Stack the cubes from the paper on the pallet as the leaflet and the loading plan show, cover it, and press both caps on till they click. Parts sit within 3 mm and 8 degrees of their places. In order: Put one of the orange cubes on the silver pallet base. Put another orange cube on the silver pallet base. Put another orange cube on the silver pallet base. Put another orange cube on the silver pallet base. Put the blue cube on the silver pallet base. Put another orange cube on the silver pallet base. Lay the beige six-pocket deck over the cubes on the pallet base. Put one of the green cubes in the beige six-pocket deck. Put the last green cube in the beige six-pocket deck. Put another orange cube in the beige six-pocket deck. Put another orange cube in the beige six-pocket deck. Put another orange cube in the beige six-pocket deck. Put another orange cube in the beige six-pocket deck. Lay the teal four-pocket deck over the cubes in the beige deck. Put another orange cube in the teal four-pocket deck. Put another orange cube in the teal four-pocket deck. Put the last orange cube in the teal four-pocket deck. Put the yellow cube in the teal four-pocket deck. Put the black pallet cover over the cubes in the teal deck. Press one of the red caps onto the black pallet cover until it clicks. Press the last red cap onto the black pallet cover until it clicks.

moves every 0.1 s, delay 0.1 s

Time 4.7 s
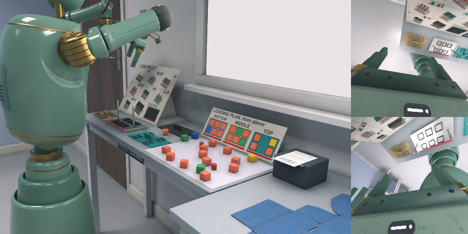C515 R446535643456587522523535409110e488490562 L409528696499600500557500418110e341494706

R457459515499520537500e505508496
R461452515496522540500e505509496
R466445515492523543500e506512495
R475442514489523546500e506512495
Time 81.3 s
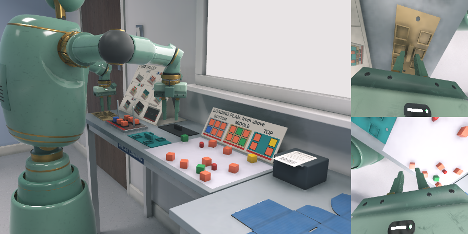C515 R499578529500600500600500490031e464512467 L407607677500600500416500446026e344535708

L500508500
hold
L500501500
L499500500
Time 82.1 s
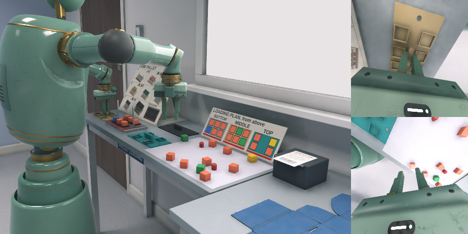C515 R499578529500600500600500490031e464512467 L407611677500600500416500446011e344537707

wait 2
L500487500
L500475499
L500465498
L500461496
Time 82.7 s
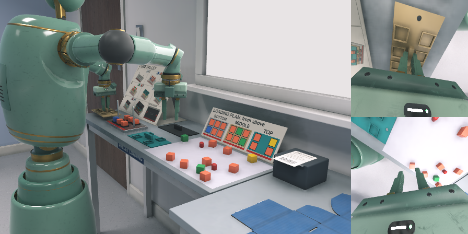C515 R499578529500600500600500490031e464512467 L407602676500600500416500446011e343533708

L502462493
L503465490500500500500e508483503
L505469486
L506472482
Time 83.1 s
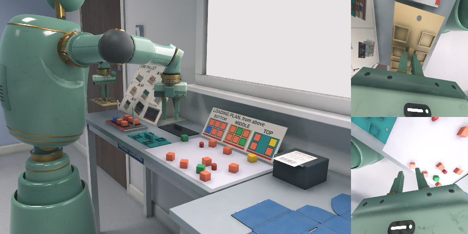C515 R499578529500600500600500490031e464512467 L408587673500600500416501446011e346526709

L507476477500499500500
L508480473
L510484469
L512489465
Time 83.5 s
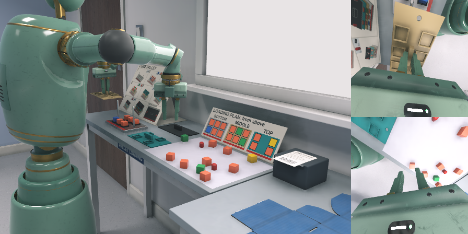C515 R499578529500600500600500490031e464512467 L411579664500600501416501445011e354523710

L513493462
L513496459499499500500
L515498454
L517499450500499500500
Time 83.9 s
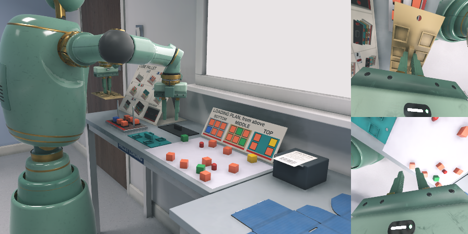C515 R499578529500600500600500490031e464512467 L417577647500600500417500444011e372520707

L518500448500499500500
L518500447
L517501448e551499462
L516501452499499499500e542501464
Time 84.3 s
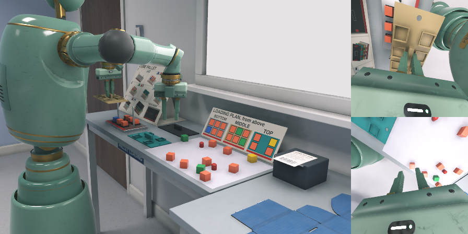C515 R499578529500600500600500490031e464512467 L424577626499600501417500443011e398517695

L513502462e531503469
L510503473
L505502486
hold
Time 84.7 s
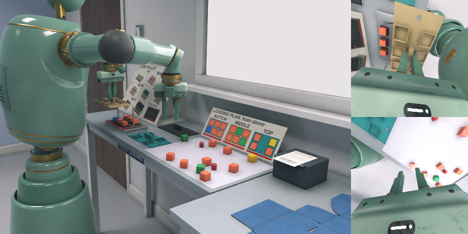C515 R499578529500600500600500490031e464513467 L429578611500600500418500443011e412517682

hold
hold
L500500500
hold
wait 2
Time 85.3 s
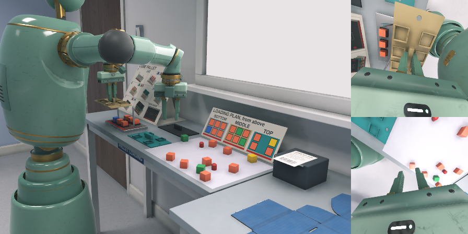C515 R499578529500600500600500490031e464512467 L429578611500600500418500443011e413518681

L507498511
L515497523
L520497532
L522497535
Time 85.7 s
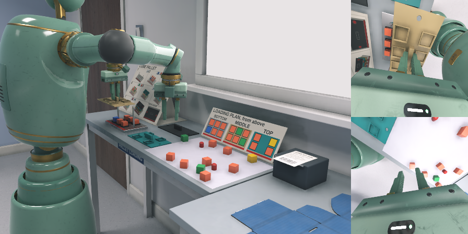C515 R499578529500600500600500490031e464512467 L435578619500600500418500443011e408518686

L520497530
L515498522e490505509
L508502512
L502507505500501500500
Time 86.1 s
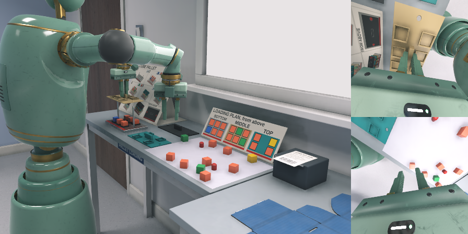C515 R499578529500600500600500490031e464512467 L441577629500600500418500443011e404519690

L500509500
L499508499
L499507499
L500507500
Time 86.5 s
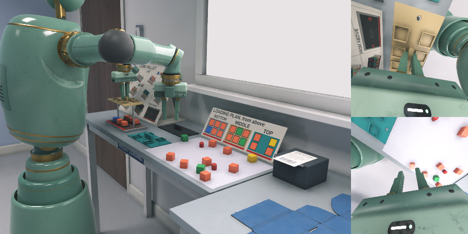C515 R499578529500600500600500490031e464512467 L441581629500600500417500444011e404522691

L500508500
L500507500
L500504500
hold
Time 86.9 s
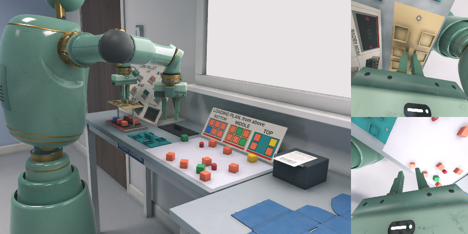C515 R499578529500600500600500490031e464512467 L441584629500600500418500443011e403525690

hold
L499505500
L499512500
L500518500
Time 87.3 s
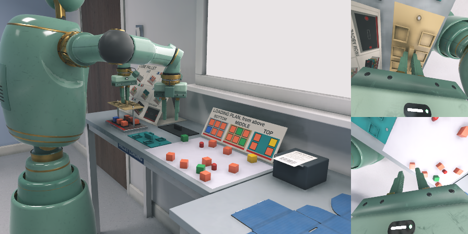C515 R499578529500600500600500490031e464512467 L441586629500600500418500443011e403526690

L500520500
L500521500
L500521500500500499500
L500519500
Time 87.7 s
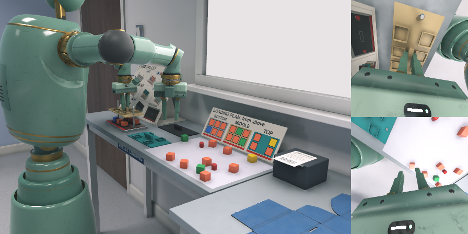C515 R499578529500600500600500490031e464512467 L441596629500600500418500443011e402533690

L500516500
L500512500e498512498
L500508500e498510498
L500504501
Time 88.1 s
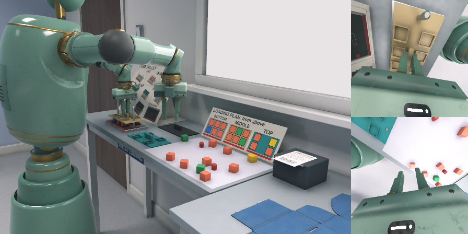C515 R499578529500600500600500490031e464512467 L441601629500600500418500443011e402538689

hold
hold
hold
L500502500500500500515
L500502500500500500509
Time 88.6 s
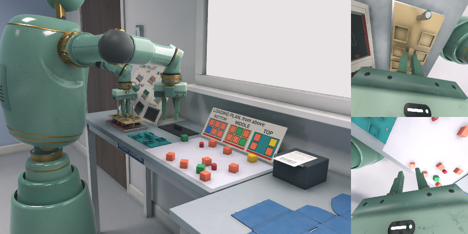C515 R499578529500600500600500490031e464512467 L441601629500600500418500443014e401539689

hold
hold
R504501494500501500506 L499494500
R511504485 L499482500
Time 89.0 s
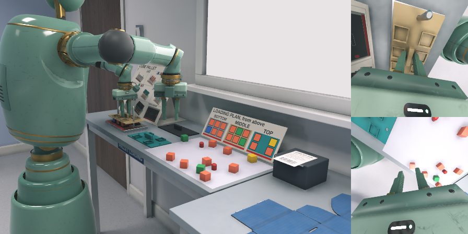C515 R499578529500600500600500490031e464512467 L441601629500600500418500443020e402538689

R518508473500503500500 L498471502
R525511463500506500500 L496466505500499500500
R529514458500507500500 L493468510500497500500
R530515457500507499500 L490471516500495500500
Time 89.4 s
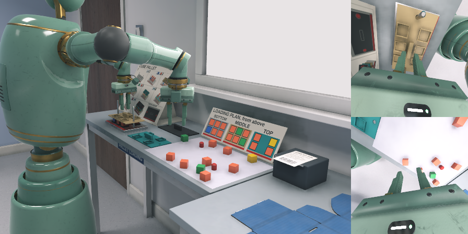C515 R506581519499600500599501485037e461510465 L441591630500600500418500443020e402531691

R528516459500508499500e497503498 L486476522500494500500
R525518462500508499500 L483480528500492501500
R522521468500506499500 L480485533500490501500
R518522474499505499500 L477489539500489500500
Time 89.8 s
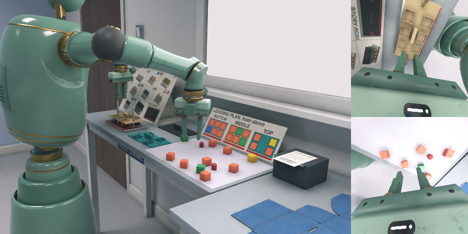C515 R519590500500600501596501474037e461512465 L434580640501600500424500434020e390520700

R512522483499504499500 L473494544500488500500e449498522
R507523490 L470498548500487501500
R503518495 L469500550500486501500
R501509498 L469500551500486501500
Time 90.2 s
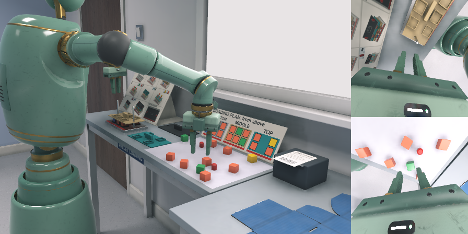C515 R524598493500600500595500469037e463514467 L425578656501600500435500424020e373520707

L469500552500486500500
L468500552500486500500
L469500551501486501500
L469500551501486501500
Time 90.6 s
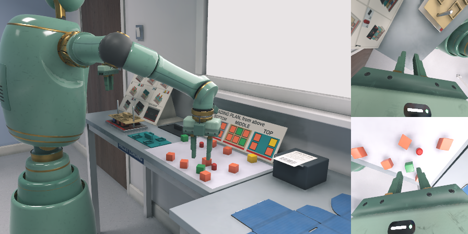C515 R524601493500600500595500470037e464514467 L412578678501600499452500412020e346520710

L469501551500487501500
L470500549500488500500
L473500543500491500500
L479500534501495500500
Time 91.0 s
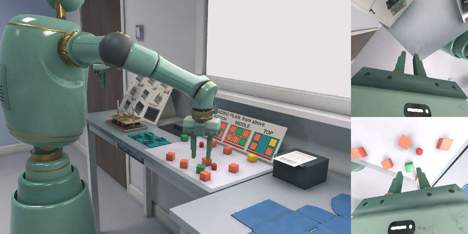C515 R524600493500600500595500470037e464514467 L398578701501600499471500404020e324519705

L487500522
L494500510
hold
hold
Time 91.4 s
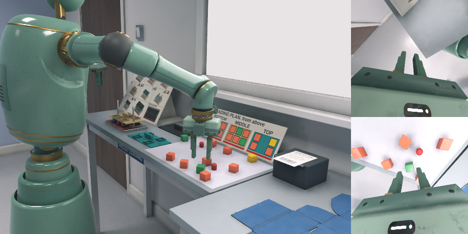C515 R524600493500600500595500470037e464514467 L393578708500600500473500404020e321519703

hold
R500509500500501500500
R500518500500502500500
R500521500
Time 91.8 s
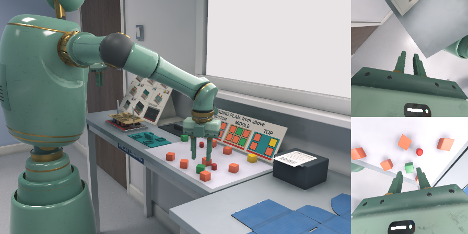C515 R524603493500600500595500469037e465515467 L393578708500600500473500404020e321519703

R500517500500501500500
R500513500
R500510500
hold
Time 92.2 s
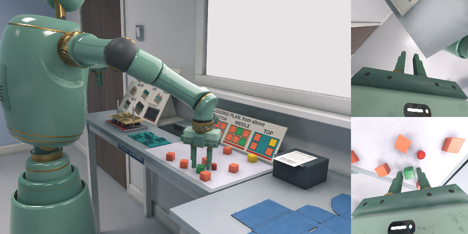C515 R524610493500600500595500468037e467518469 L393578708500600500473500404020e321519704

hold
hold
R500500500500500500481
hold
hold
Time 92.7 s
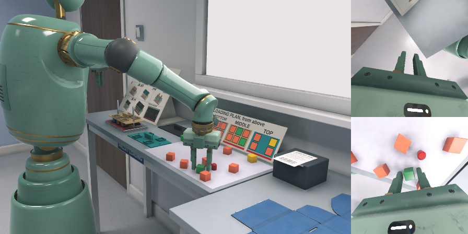C515 R524611493500600500595500468032e467518469 L393578708500600500473500404020e321519704

hold
hold
R499499500500500500492
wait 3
R500487500
R500474501
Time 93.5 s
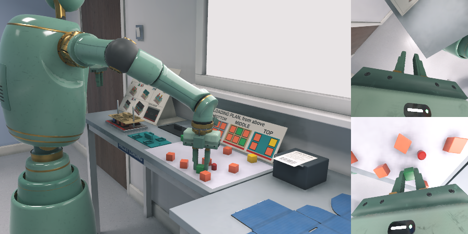C515 R524611493500600500595500468024e467518469 L393578708500600500473500404020e321519704

R498465506
R496464513
R494466524
R491472534
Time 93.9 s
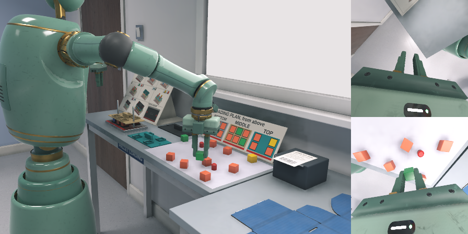C515 R524598496501600500595499467024e464514467 L393578708500600500473500404020e321519704

R488480544500502501500
R487488550500504501500
R486494554500505501500
R485498555501506501500
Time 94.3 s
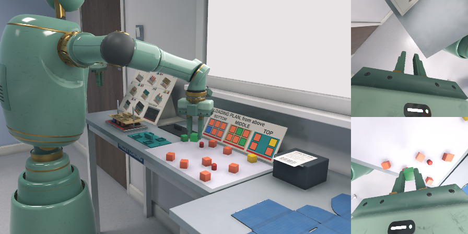C515 R519589513500600499593499465024e466515468 L393578708500600500473500404020e321519704

R484500555500508500500
R482500555500508500500
R480499554500508500500e524516524
R478499552500508500500e524515527
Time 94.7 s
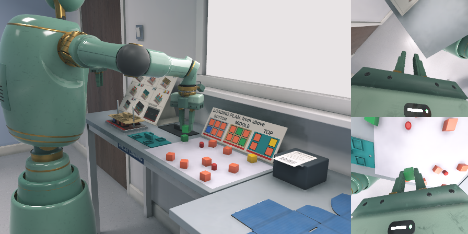C515 R513589536500600499589500455024e475523476 L393578708500600500473500404020e321519704

R476499551500508500500
R472500550500508501500
R470499549500508500500
R469499548501508500500
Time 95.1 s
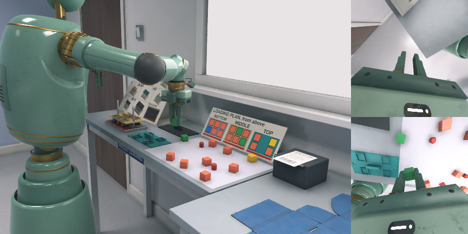C515 R501589561500600499583500444024e487531493 L393578708500600500473500404020e321519704

R468499547501508500500
R467499546500508500500
R466500546500508500500
R466500546500508500500
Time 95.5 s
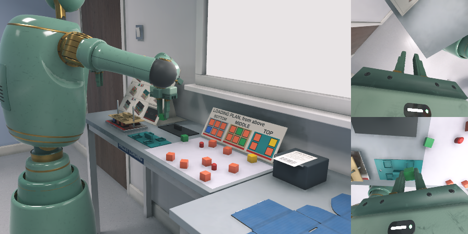C515 R487589581500600499576499434024e495535512 L393578708500600500473500404020e321519704

R466499546501508501500
R466499547501508501500
R466499547500508500500e501503556
R467499546500508500500
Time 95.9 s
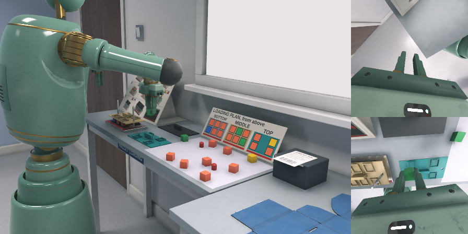C515 R473589601500600500567500426024e497536536 L393578708500600500473500404020e321519704

R466499546501508500500
R467500546501507500500
R468500545501505500500e484501552
R470501543501504500500e481503547
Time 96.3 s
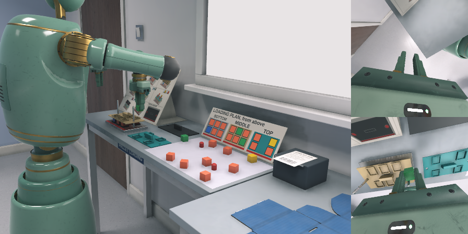C515 R459589620500600499559499419024e492535560 L393578708500600500473500404020e321519704

R475503535e482504537
R481503525e485504525
R490502513
hold
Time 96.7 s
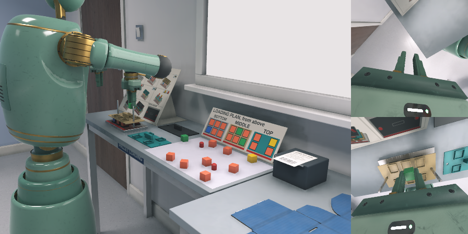C515 R449590634500600499557499418024e486536572 L393578708500600500473500404020e321519704

R500500500
hold
hold
hold
hold
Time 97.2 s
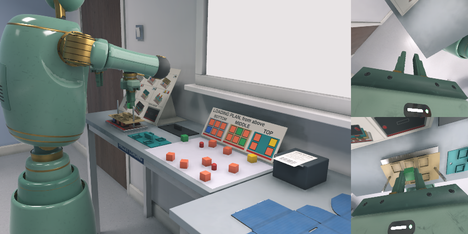C515 R449590634500600500557500418024e486536572 L393578708500600500473500404020e321519704

R501507500
R502515501500501500500
R501517501
R501515500
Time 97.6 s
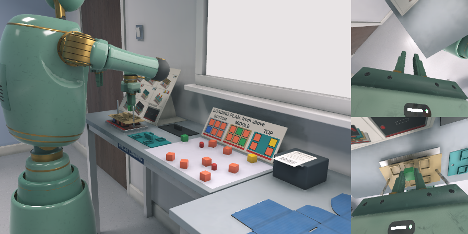C515 R450595634500600500556500417024e485539572 L393578708500600500473500404020e321519703

R500512499
R500510499
R500508500
R499506500
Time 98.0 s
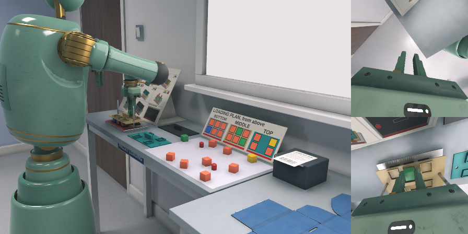C515 R450599634500600500557500418024e484542571 L393578708500600500473500404020e321519703

hold
R500500500
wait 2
R500500500500500500514
R500500500500500500507
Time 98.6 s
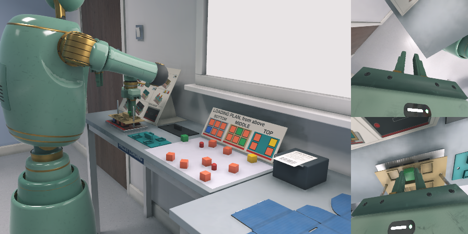C515 R449601634500600500557500418024e484543571 L393578708500600500473500404020e321519703

hold
hold
R500494499
R500485499
